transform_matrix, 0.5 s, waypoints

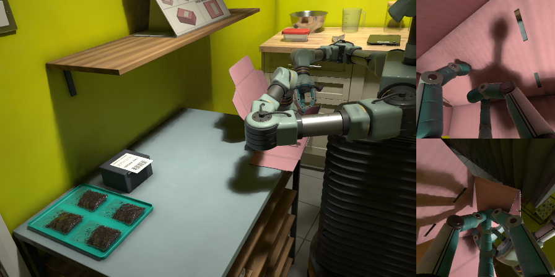R 356 -81 853, -28 65 -70, -28 65 71, 0, tips 0 -5 146, 6 2 146, -4 3 147. L 397 56 813, 3 -25 -97, -6 97 -25, 49, tips 0 -21 116, 31 -19 145, -33 -20 147. Base. Camera 87 1147 1413, 45 -75 -48, -88 -47 -8
right matrix: -0.920 -0.276 -0.279 0.356 -0.393 0.648 0.652 -0.081 0.000 0.709 -0.705 0.853; gripper: 0.000; thumb: 0.000 -0.005 0.146; index: 0.006 0.002 0.146; middle: -0.004 0.003 0.147
left matrix: -0.998 -0.057 0.031 0.397 -0.063 0.967 -0.248 0.056 -0.016 -0.249 -0.968 0.813; gripper: 0.049; thumb: 0.000 -0.021 0.116; index: 0.031 -0.019 0.145; middle: -0.033 -0.020 0.147
base: 0.000 0.000 0.000

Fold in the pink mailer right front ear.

right matrix: -0.918 -0.278 -0.282 0.350 -0.396 0.647 0.652 -0.072 0.002 0.710 -0.704 0.852; gripper: 0.049; thumb: 0.000 0.024 0.123; index: -0.031 -0.018 0.109; middle: 0.033 -0.019 0.107
left matrix: -0.998 -0.060 0.018 0.396 -0.063 0.970 -0.233 0.057 -0.004 -0.234 -0.972 0.803; gripper: 0.048; index: 0.031 -0.019 0.146; middle: -0.034 -0.019 0.148
